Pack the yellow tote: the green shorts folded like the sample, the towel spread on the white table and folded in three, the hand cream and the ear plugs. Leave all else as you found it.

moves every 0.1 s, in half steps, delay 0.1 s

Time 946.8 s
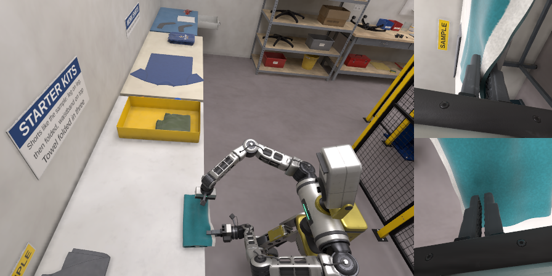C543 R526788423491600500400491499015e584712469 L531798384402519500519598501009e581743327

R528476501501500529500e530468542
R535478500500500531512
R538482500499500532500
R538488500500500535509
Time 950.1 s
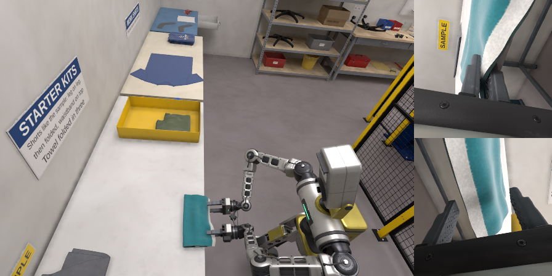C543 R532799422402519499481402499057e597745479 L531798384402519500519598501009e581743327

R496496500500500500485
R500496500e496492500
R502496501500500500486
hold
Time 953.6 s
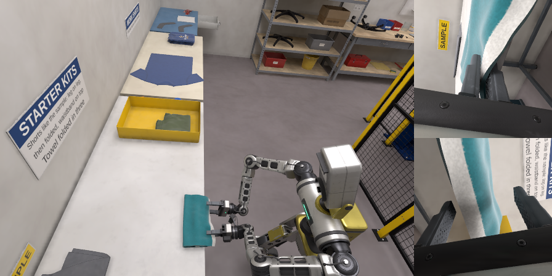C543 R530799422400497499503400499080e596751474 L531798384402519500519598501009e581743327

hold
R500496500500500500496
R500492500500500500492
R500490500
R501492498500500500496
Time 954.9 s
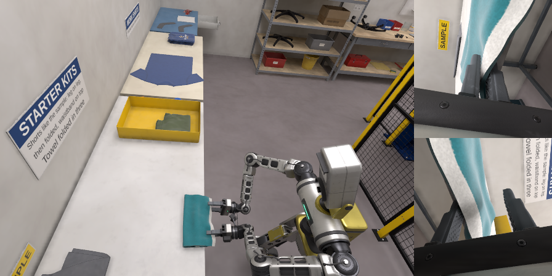C543 R532795422400499499501400499054e597749478 L531798384402519500519598501009e581743327

R503494499501500498500
R500496500499500497496
R496498500499500497500
R491498499499500497496e492490498
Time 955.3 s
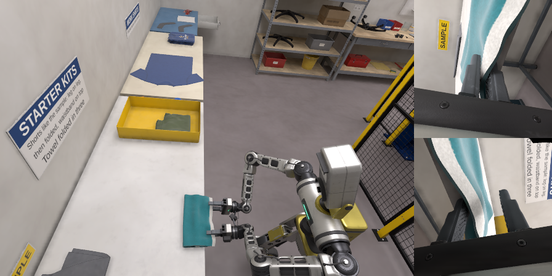C543 R533794422400501499499400499044e597748478 L531798384402519500519598501009e581743327

R487500499
R484502500501500498500
hold
hold
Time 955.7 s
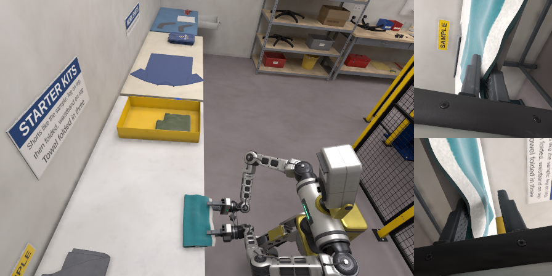C543 R530794422400502499498400499040e596746477 L531798384402519500519598501009e581743327

hold
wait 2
R499506502499500497488
R497512501499500495477
R497514501500500493500
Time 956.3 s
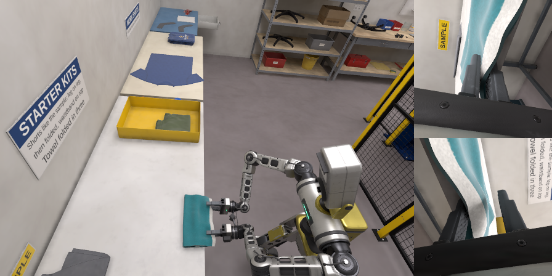C543 R530795422400504499496400499018e596747478 L531798384402519500519598501009e581743327

R500512500500500493491
R500510500501500491491
R500510500501500491495
R500506500500500496495
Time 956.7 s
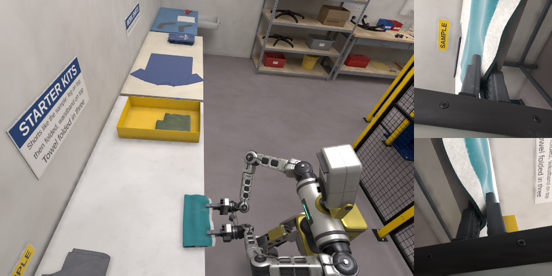C543 R530797422400510499490400499009e596746478 L531798384402519500519598501009e581743327

hold
hold
R500488500500500493500 L497486501
R498474499500498488500 L496472500500498500500
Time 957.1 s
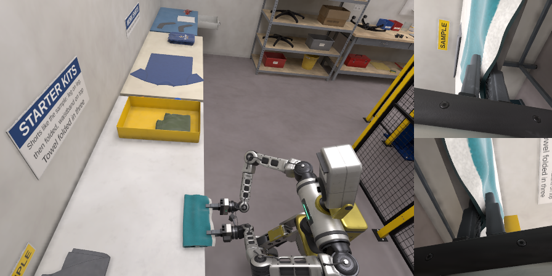C543 R530797422401512499488401499008e596745479 L531797384402519500519598501009e581743327

R496464500499498486500 L496462500499498497500
R496462500499500486500 L495460501499498497500
R493458500500500484500e498456518 L490458501499498495500
R488456500500500484500 L486456501499500490500
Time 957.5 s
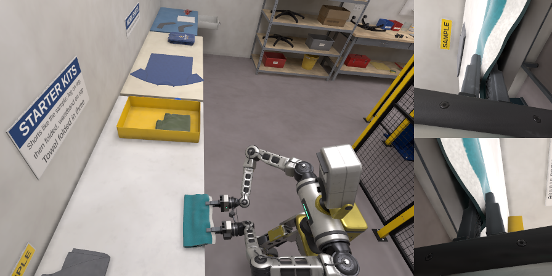C543 R529789422403523498477403499008e596738483 L530788384402522498522598501009e579737325

R483454501500500481500 L481454500500500484500
R477454500500500481500 L477454500502500482500e490452478
R474450500499502483500 L474452500503502480500e492452479
R472450499500502484500 L471452501500502481500e494450480
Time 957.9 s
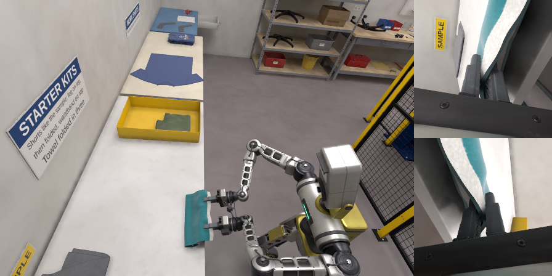C543 R524779422406535499465406499008e596728485 L525778384406534499534594501009e577728320

R471450498500500484500 L469450500499500483500
R469452500500500484500 L469450500500500484500
R473450502500500484500e493454496 L472450499500500484500
R478452501499500486500e495454497 L477452500501502487500e498478492
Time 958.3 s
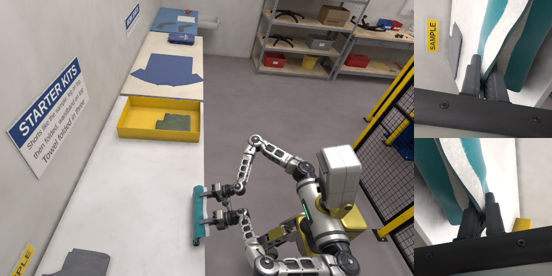C543 R518768422411546499454411499008e595719485 L519768384411545499545589501009e577719317

R486452501499502486500 L486452501501502487500
R494454499499500486500 L494456499499500486500e502460497
R498456499500500488500 L498456499500500488500
R500458500499500490500 L500458500499500490500
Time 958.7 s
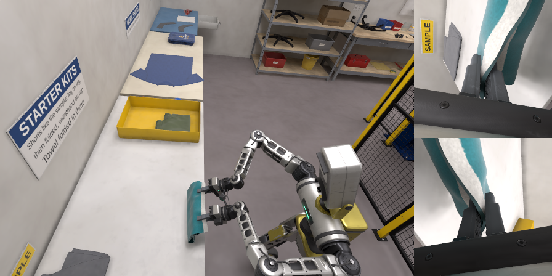C543 R516758422416554499446416499008e595712485 L517758384415553500553585501009e577712315

R500462500499500490500 L500460500499500490500
R502468501501500491500 L500466500499500490500
R502480501501500494500 L500480500
R500492500
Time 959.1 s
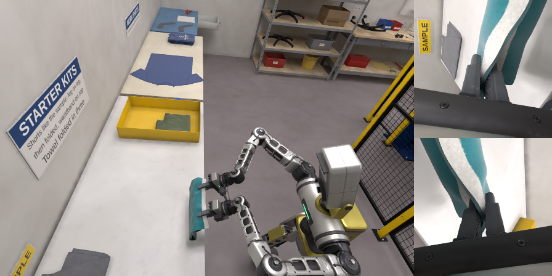C543 R517751422419558499442419499008e596707485 L517751384419558500558581501008e578708315

hold
hold
hold
hold
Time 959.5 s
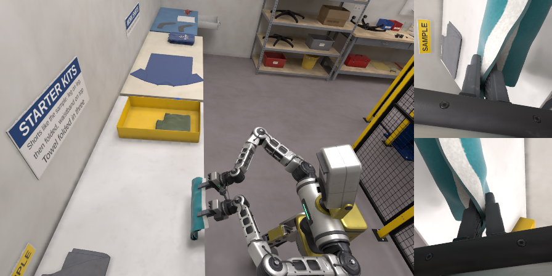C543 R516751422419559499441419499008e596707485 L517751384418558500558582501008e578708315

hold
hold
hold
hold
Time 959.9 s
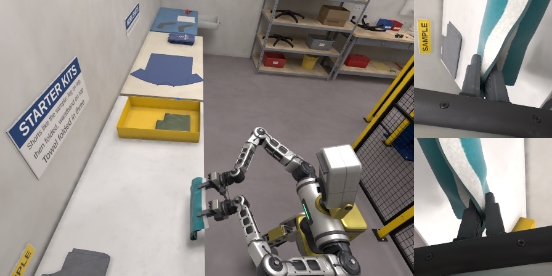C543 R516751422419559499441419499008e596707485 L517751384418558500558582501008e578708315

hold
hold
hold
hold
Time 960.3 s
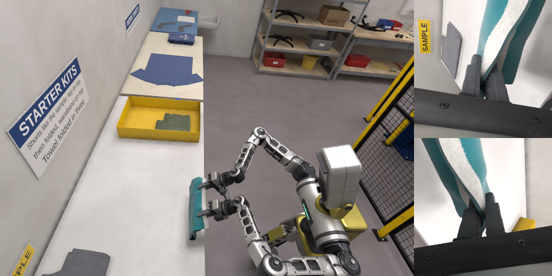C543 R516751422419559499441419499008e596707485 L517751384418558500558582501008e578708315

hold
hold
hold
hold
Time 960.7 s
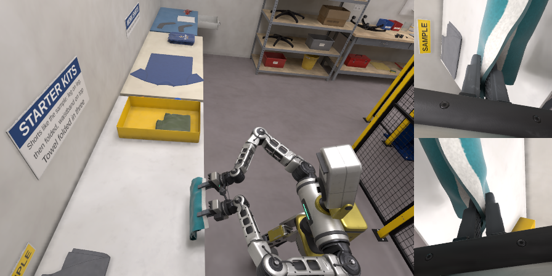C543 R516751422419559499441419499008e596707485 L517751384418558500558582501008e577708315

hold
hold
hold
R507488493499500497500 L508486491499498497500
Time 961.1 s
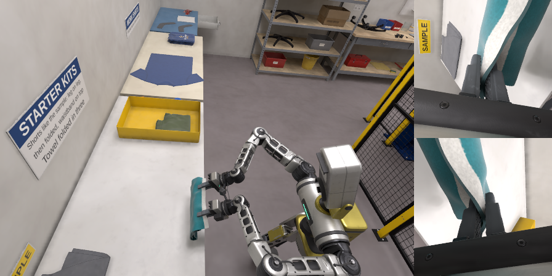C543 R516751422419559499441419499008e596707485 L517751384418558500558582501008e578708315

R515474483e499478495 L516472482500498496500
R522462476500500496500 L522462476501498494500
R525460471501500494500 L527462472500500493500
R529460468500500493500 L529462468500500493500
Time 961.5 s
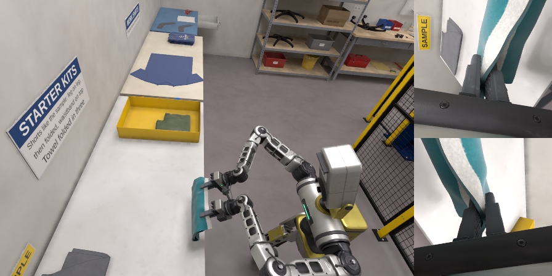C543 R521744418421561500439421499008e595702483 L521744379420561499561580501008e579704309

R531460465500500493500 L532462463500498493500
R533462462500500493500 L534462460500498493500
R535464458500498493500 L537464459501498491500
R535468458500498493500 L535468458501498491500
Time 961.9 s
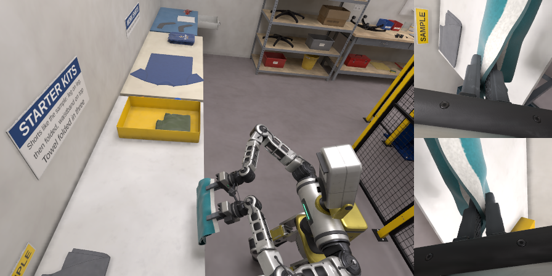C543 R528736410424564499436424498008e593697479 L528736371423564499564577502008e582699301

R535470458500500493500 L535472458500500493500e521478459
R533474457500500493500 L535474458500500493500
R532478459501500494500 L534478460500498493500
R529482464501500494500e492474471 L530482462500498493500
